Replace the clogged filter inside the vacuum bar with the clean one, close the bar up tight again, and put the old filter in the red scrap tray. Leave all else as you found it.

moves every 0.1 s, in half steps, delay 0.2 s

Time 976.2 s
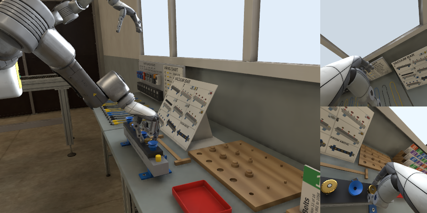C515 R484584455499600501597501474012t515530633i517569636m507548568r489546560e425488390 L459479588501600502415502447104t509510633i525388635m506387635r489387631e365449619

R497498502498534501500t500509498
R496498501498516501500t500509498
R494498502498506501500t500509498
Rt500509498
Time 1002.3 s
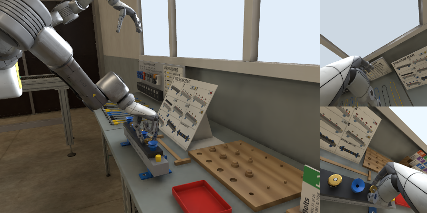C515 R483584456500600500600500502010t515532634i517567636m507549568r489547560e422485388 L459479588501600502415502447104t509510633i525388635m506387635r489387631e365449619

Rt505516496i501484495
Rt500501500i500498500
Rt500499500i500501500
hold
Rt500500499i500501500
hold
Rt499496500i500504500
Ri499505499m500499505r500498505
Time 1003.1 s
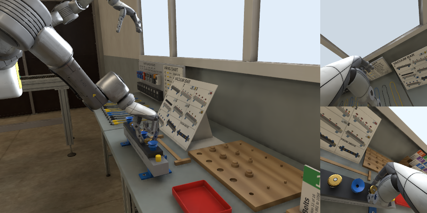C515 R483584456500600500600500501014t515530634i518570636m507549568r489547560e422485388 L459479588501600502415502447104t509510633i525388635m506387635r489387631e365449619

Rt499497500m500499506
Rm500500506r500499506
R497496499500496500500m500501504r500499506
R496496498498482501500m500500502r500499505
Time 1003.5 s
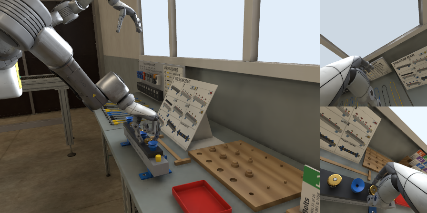C515 R483584456500600500600500501019t515526634i517575635m507548574r489545566e422485388 L459479588501600502415502447104t509510633i525388635m506387635r489387631e365449619

R495496496498464501500m500500502
R497496495500446500500m500500502r500499502
R498498497500442500500m500500502
R496498498500448500500m500500502
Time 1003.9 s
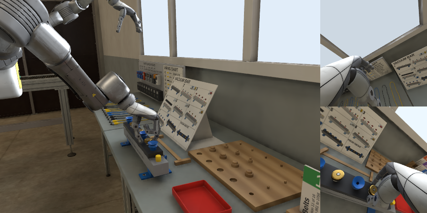C515 R483584456499600499597501524019t515526634i517575635m507548576r489544571e420481387 L459479588501600502415502447104t509510633i525388635m506387635r489387631e365449619

R497498499502464499500m500500502
R497498499502482499500
Rm500499502
hold
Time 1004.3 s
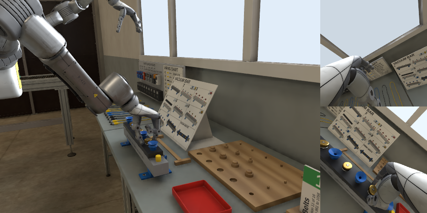C515 R483584455500600499587500549019t515526634i517575635m507548579r489543571e418479387 L459479588501600502415502447104t509510633i525388635m506387635r489387631e365449619

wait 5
R496498498t500502500i499498500
R495498496t501504500i500496500
Ri500496500
Ri500496500
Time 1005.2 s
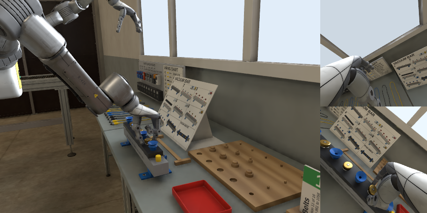C515 R483584455500600499587500549018t515527634i516574635m507547580r489543571e418479387 L459479588501600502415502447104t509510633i525388635m506387635r489387631e365449619

Rt501502501i500501500
Rt501502501i500501500
Rt501503501
Rt500501500i500499500
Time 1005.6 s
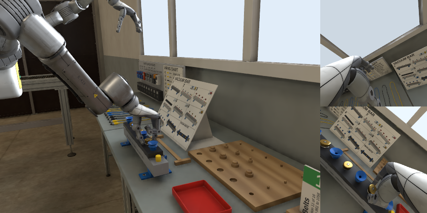C515 R483584455500600499587500549013t515531635i517573635m507547580r489543571e418479386 L459479588501600502415502447104t509510633i525388635m506387635r489387631e365449619

Rt501511496i501488497m500500499r500501499
Rt502523492i503477493m500500496r500500497
Rt503530488i505470488r500500497
Rt503529489m500500496r500500497
Rt503530488m500500497r500500497
Rt503530488m500500497r500500497
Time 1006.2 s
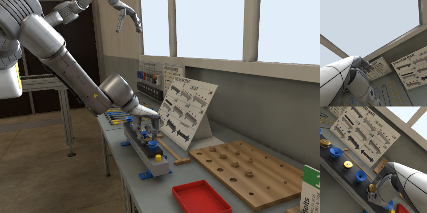C515 R483584454500600499587500549009t516533634i522570635m507547576r489543569e418479386 L459479588501600502415502447104t509510633i525388635m506387635r489387631e365449619

Rt503527490i494477491m500500497r500500497
Rt503518494i493485494m500500497r500501497
R499496498500500500500t504516495i495486495m500500497r500501497
R501496494500506500500t504520494i500484495m500500497r500501497
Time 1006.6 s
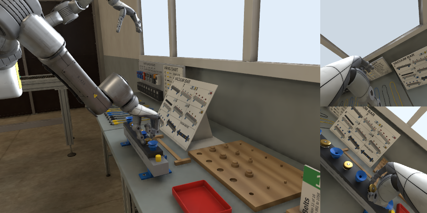C515 R482584455500600500587500549008t516533634i521569635m507547573r489544565e418479387 L459479588501600502415502447104t509510633i525388635m506387635r489387631e365449619

R500496493500510500500t505523492i501481493m500501497
R500496493499510498500t505527490i502478492r500501498
R500496493499508498500t506529489i503475490
R500496493499508498500t506530488i504473489m500501499r500502499
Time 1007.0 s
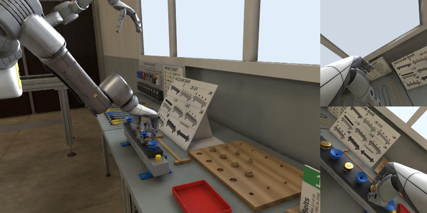C515 R482584456499600500588501547009t516533634i518569635m507548569r489545561e418479387 L459479588501600502415502447104t509510633i525388635m506387635r489387631e365449619

R501496494500508500500i503473489
R501496494500506500500
R501496497499506498500i497473488
R502496492497510499500i504474489
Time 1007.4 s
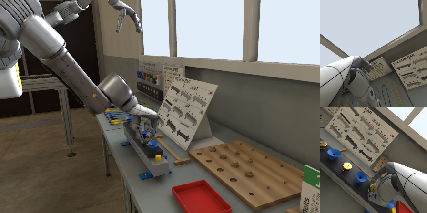C515 R482584456499600500590501543008t516534634i520569635m507549568r489547560e418479387 L459479588501600502415502447104t509510633i525388635m506387635r489387631e365449619

R497498499500500500500
hold
hold
hold
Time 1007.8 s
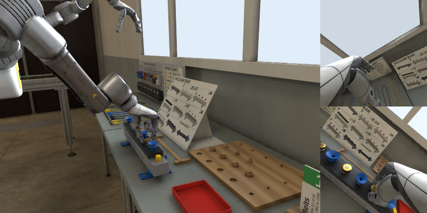C515 R482585456499600500590501543008t516534634i518568635m507549567r489547560e418480387 L459479588501600502415502447104t509510633i525388635m506387635r489387631e365449619

hold
R496498501500500500500
R497498499
hold
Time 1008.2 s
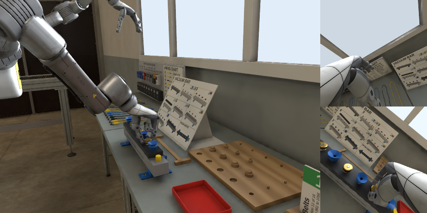C515 R482584456499600500590501543008t516534634i518568635m507549567r489547560e418480387 L459479588501600502415502447104t509510633i525388635m506387635r489387631e365449619

hold
Rt505523490i501483492
Rt506524490i502481492
Rt503512496i502489496
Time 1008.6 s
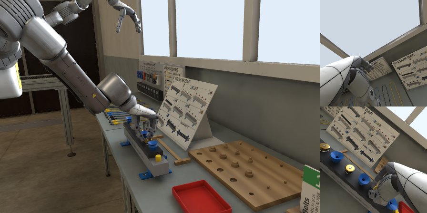C515 R481585458499600501590501543000t517541632i519561632m507549567r489547560e419480387 L459479588501600502415502447104t509510633i525388635m506387635r489387631e365449619

Rt499495502i501501501
Rt498487503i500508502m500499503r500499503
Ri499508502m500499504
Rt498489502i499508501
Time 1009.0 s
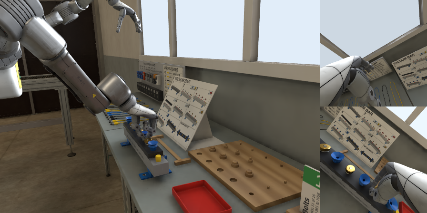C515 R481584458499600501590501543000t518545631i519559632m507549567r489547560e419480387 L459479588501600502415502447104t509510633i525388635m506387635r489387631e365449619

Rm500500501
Rt499493500i499507500m500500502r500499502
Rt498492500i498509501m500499505r500498505
Rt499492500i498510501m500500506r500499505
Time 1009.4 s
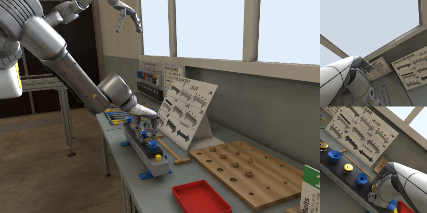C515 R482585456499600500590501543011t516532633i518570634m507548571r489546563e418480386 L460479587501600502415502447104t509510633i525388635m506387635r489387631e365449619

Rt499496501i498505501m500500506r500499505
Rt500499501i500500501
Ri500497500m500500503r500499502
Rr500500501
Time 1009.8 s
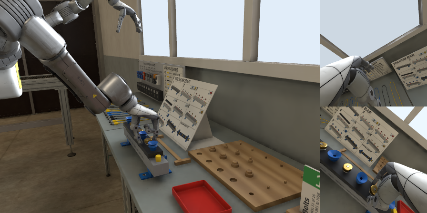C515 R482584456499600500590501543024t514524634i516580635m507547578r489544569e418480387 L459479588501600502415502447104t509510633i525388635m506387635r489387631e365449619

Rr500500501
hold
R496494501
R497486499
R499476498
R499464498
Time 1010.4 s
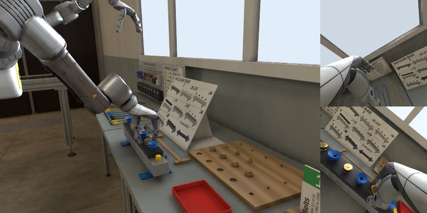C515 R482584456499600500590501543022t514524634i516577635m507547580r489544571e418479387 L459479588501600502415502447104t509510633i525388635m506387635r489387631e365449619

R496454505500498500500
R494450516500496500500
R487458533499494498500
R478478552
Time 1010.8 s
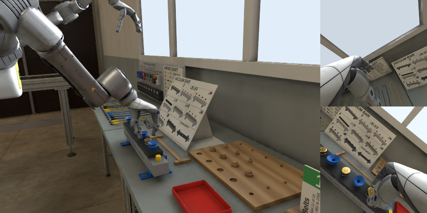C515 R482577457499600500590501544022t514524634i516577635m507547580r489544571e416473387 L459479588501600502415502447104t509510633i525388635m506387635r489387631e365449619

R472496565500496500500
R470500572500494500500
R470500569500494500500
R471500564500496500500
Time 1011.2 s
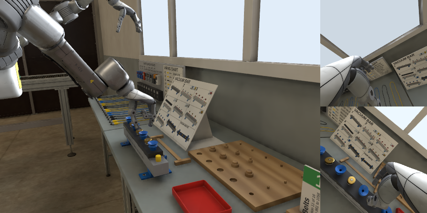C515 R478573468499600500588500547022t514524634i516577635m507547580r489544571e419478388 L459479588501600502415502447104t509510633i525388635m506387635r489387631e365449619

R476508550
R484524533
R491534516
R496530505
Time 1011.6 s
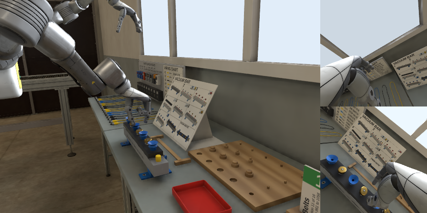C515 R473575480499600500587500549022t514524634i516577635m507547580r489544571e425486390 L459479588501600502415502447104t509510633i525388635m506387635r489387631e365449619

R497516502
hold
hold
R497498499
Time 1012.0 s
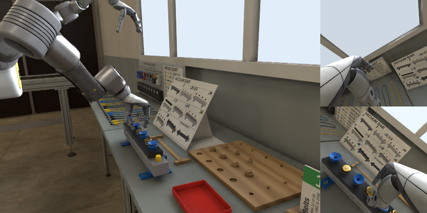C515 R473580481499600500587501549022t514524634i516577635m507547580r489544571e426490391 L459479588501600502415502447104t509510633i525388635m506387635r489387631e365449619

hold
hold
hold
hold
R497496499
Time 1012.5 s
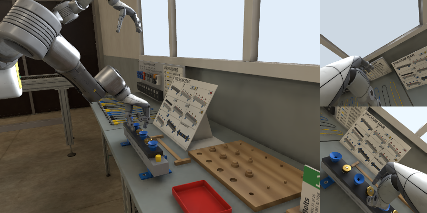C515 R473580481499600500587501549022t514524634i516577635m507547580r489544571e426490391 L459479588501600502415502447104t509510633i525388635m506387635r489387631e365449619

hold
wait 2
R500502500
R500506500
R500512500
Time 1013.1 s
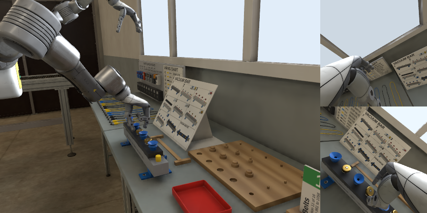C515 R473580481499600500587501549022t514524634i516577635m507547580r489544571e426490391 L459479588501600502415502447104t509510633i525388635m506387635r489387631e365449619

R498514501
R498512501
R497508499
R497504499
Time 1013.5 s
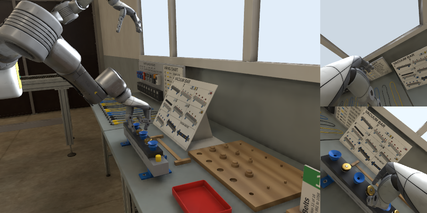C515 R474583481499600500587501549022t514524634i516577635m507547580r489544571e426492391 L459479588501600502415502447104t509510633i525388635m506387635r489387631e365449619

hold
hold
hold
Rt501504500i500498500
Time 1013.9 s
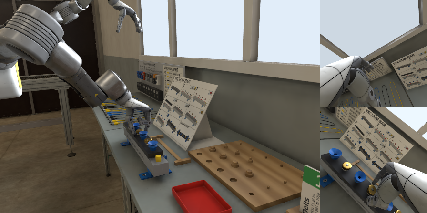C515 R474584481499600500587501549022t514524634i516577635m507547580r489544571e426493391 L459479588501600502415502447104t509510633i525388635m506387635r489387631e365449619

Rt501505500i500496500
Rt501505500
Rt501505500i500496500
Rt500499500i500496500
Rt500499500i500496500
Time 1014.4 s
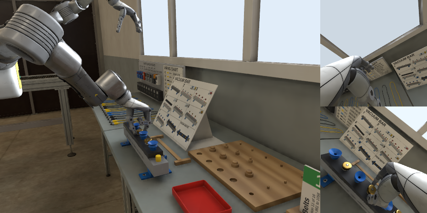C515 R474584480499600500587501549015t515529634i517573635m507547580r489544571e426493391 L459479588501600502415502447104t509510633i525388635m506387635r489387631e365449619

Ri500496500
Ri500496500
Rt500507499i500495499
Rt502518495i502485495m500500497r500500498
Rt503527491i504476490r500500497
Rt503528490i505474489m500500496r500500497
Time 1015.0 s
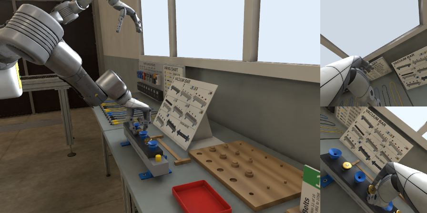C515 R474584480499600500587501549012t515530634i516569635m507547580r489544571e426493391 L459479588501600502415502447104t509510633i525388635m506387635r489387631e365449619

Rt503528490i505473489m500500497r500500497
Rt502528490m500500497r500500497
Rt503528490m500500497r500500497
Rt503528490m500500497r500500497
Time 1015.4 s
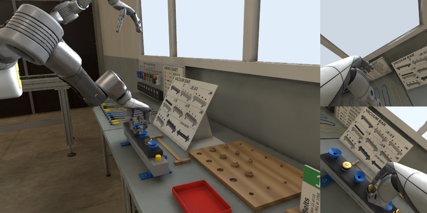C515 R474584480499600500587500549010t515531634i521568635m507548575r489544567e426493391 L459479588501600502415502447104t509510633i525388635m506387635r489387631e365449619

Rt503528490m500500497r500501497
Rt504528490m500500497r500501497
Rt504528490m500500497
R495496503500500500500t504528490m500500497r500501498
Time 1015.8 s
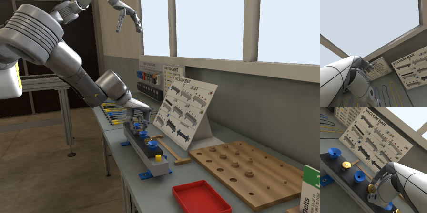C515 R474584480499600500587500549010t515531634i522568635m507548571r489544563e426493391 L459479588501600502415502447104t509510633i525388635m506387635r489387631e365449619

R495496503500504500500
R495496503500508500500
R495496503500510500500m500501499r499501499
R495496503500510500500
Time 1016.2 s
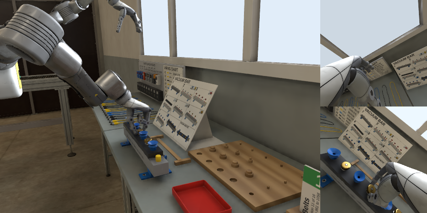C515 R474584480499600500589501546010t515531634i522568635m507548568r489545561e427493391 L459479588501600502415502447104t509510633i525388635m506387635r489387631e365449619

R495496503500510500500
R495496503500510500500
R495498503500510500500
Rt507528490
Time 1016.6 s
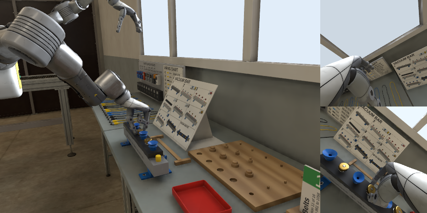C515 R474584480499600500592501539011t515531634i522567635m507549568r488546560e427495392 L459479588501600502415502447104t509510633i525388635m506387635r489387631e365449619

Rt507528490
R495496503500502500500t507528490
Rt508528490
Rt508528490
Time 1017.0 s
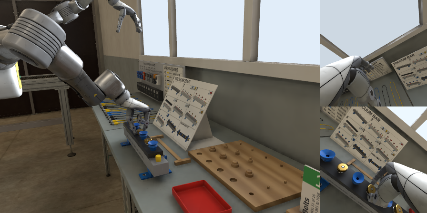C515 R474584480500600500593501537011t515531634i522567635m507549568r488546560e427495392 L459479588501600502415502447104t509510633i525388635m506387635r489387631e365449619

R495498503500502500500t508529490
R495498503500506500500t509529490
R495496503500508500500t509529490e507504507
R495496503500510500500t509528490
R495498503500510500500t510528489
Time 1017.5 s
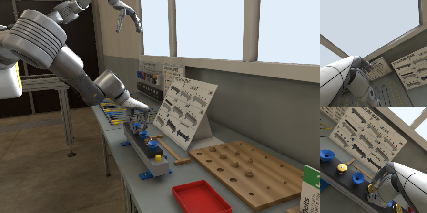C515 R474584480500600500594501534011t515531634i522568635m507549568r488546560e428496392 L459479588501600502415502447104t509510633i525388635m506387635r489387631e365449619

R495498503500510500500t510528489
R495498503500510500500t510528489
R496498505500510500500t511528490
R496498505500508500500t511528490
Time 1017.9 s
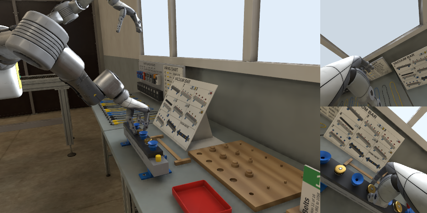C515 R474584480500600500596501527010t515532634i522568635m507549568r488546560e429497393 L459479588501600502415502447104t509510633i525388635m506387635r489387631e365450619

Rt511528489
Rt512529489
Rt512529489
Rt512529489
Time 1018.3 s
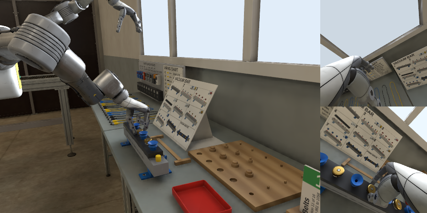C515 R474584480500600499597501523011t515531634i522568635m507549568r488546560e429498393 L459479588501600502415502447104t509510633i525388635m506387635r489387631e365450619

R496496505501502502500t513529489
R496496505501506502500t513529489
R496496505502508499500t513529489
R496498505502510499500t514529489
R496498505500510500500t514529489
R496496505500510500500t514529489
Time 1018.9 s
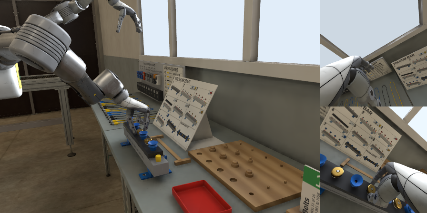C515 R474584480499600500598501519011t515531634i522567635m507549568r488546560e429498394 L459479588501600502415502447104t509510633i525388635m506387635r489387631e365450619

R498498504500510500500t514529489
R498498504500510500500t514529489
R498496504500508500500t514529489
Rt514529489
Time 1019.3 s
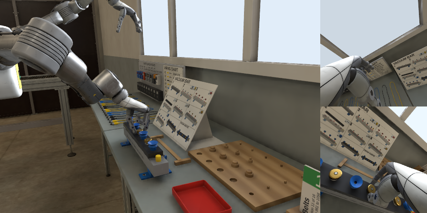C515 R474584480499600500599501512011t515531634i522567635m507549568r488546560e430500395 L459479588501600502415502447104t509510633i525388635m506387635r489387631e365450619

R498498504t514529489
Rt514529489
Rt514529489
R498498504500504500500t514529489
R498496504500508500500t514529489
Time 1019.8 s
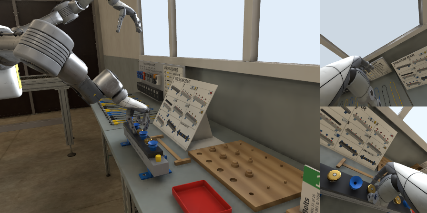C515 R474584480499600500599501510011t515531634i522567635m507549568r488546560e430500395 L459479588501600502415502447104t509510633i525388635m506387635r489387631e365450619

R498496504500510500500t514529489
R498496504500510500500t514529489
R498496504500510500500t514529489
R498496504500510500500t514529489
